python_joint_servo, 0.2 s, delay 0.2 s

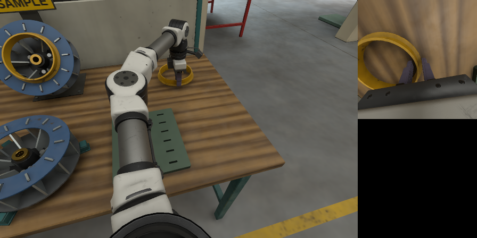R joints -7 97 95 47 81 92 55, 897 -192 25, 0 0 -100, -100 8 0, 24. Torso joints 549. Base. Camera 247 -21 500, 66 -18 -73, -26 -97 0
arm.servo_j([-0.128, 1.700, 1.651, 0.824, 1.421, 1.604, 0.960])
arm.gripper.move(0.024)
torso.move(0.549)
base.move(0.000, 0.000, 0.000)

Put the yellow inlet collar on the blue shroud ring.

arm.gripper.move(0.000)
